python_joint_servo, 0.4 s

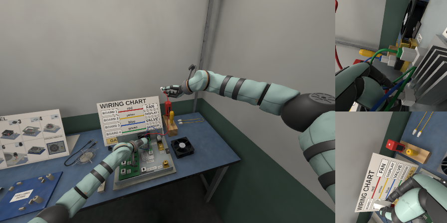R joints 100 42 -83 69 -65 40 -67, 644 37 409, 19 98 0, 42 -9 -90, 1, tips 13 28 104, 14 46 106, 6 38 53. L joints 29 29 -27 83 44 -32 -24, 606 167 54, 60 6 -80, -54 77 -35, 0, tips 6 -32 103, 14 -47 105, 6 -38 52. Torso joints 295. Base. Camera 124 2 642, 82 3 -57, 3 -100 0
right.servo_j([1.751, 0.734, -1.450, 1.204, -1.141, 0.691, -1.163])
right.gripper.move(0.001)
right.move_thumb(0.013, 0.028, 0.104)
right.move_index(0.014, 0.046, 0.106)
right.move_middle(0.006, 0.038, 0.053)
left.servo_j([0.503, 0.500, -0.466, 1.442, 0.762, -0.557, -0.417])
left.gripper.move(0.000)
left.move_thumb(0.006, -0.032, 0.103)
left.move_index(0.014, -0.047, 0.105)
left.move_middle(0.006, -0.038, 0.052)
torso.move(0.295)
base.move(0.000, 0.000, 0.000)

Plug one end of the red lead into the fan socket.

right.servo_j([1.752, 0.731, -1.450, 1.198, -1.141, 0.694, -1.167])
right.gripper.move(0.000)
right.move_thumb(0.018, 0.053, 0.093)
right.move_index(0.019, 0.020, 0.091)
left.servo_j([0.502, 0.501, -0.475, 1.422, 0.764, -0.537, -0.430])
left.move_thumb(0.016, -0.055, 0.092)
left.move_index(0.019, -0.022, 0.092)
